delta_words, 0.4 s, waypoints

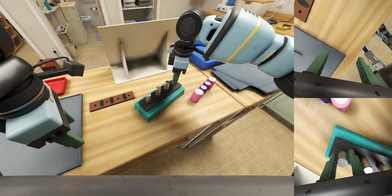R 128 293 350, 0 100 0, -24 0 -97, 29. L -184 238 91, 0 100 0, 66 0 -75, 66. Base. Head 0 51. Camera 384, 0 77 63, 100 0 0

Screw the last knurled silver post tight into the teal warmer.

R right 0 ccw 49 L up 1 tipaway 0 B500500500
